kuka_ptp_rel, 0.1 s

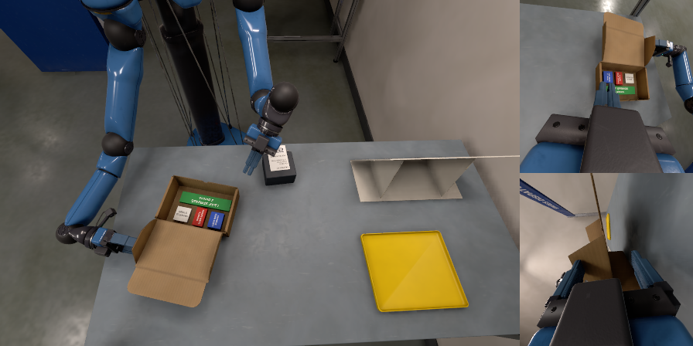R joints 49 40 45 85 -97 -13, 605 -482 99, 66 75 -7, 5 -14 -99, 88. L joints -18 45 100 34 -107 -8, 617 -80 281, 29 -65 -70, -77 -60 23, 4. Torso joints 569. Base. Camera 914 -224 894, -39 24 -89, 50 87 2

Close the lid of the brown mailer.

R: PTP_REL {A1 -0.93, A2 0.12, A3 -0.50, A4 0.01, A5 0.76, A6 -0.35}
R: GRIP(50.0)
L: GRIP(6.8)
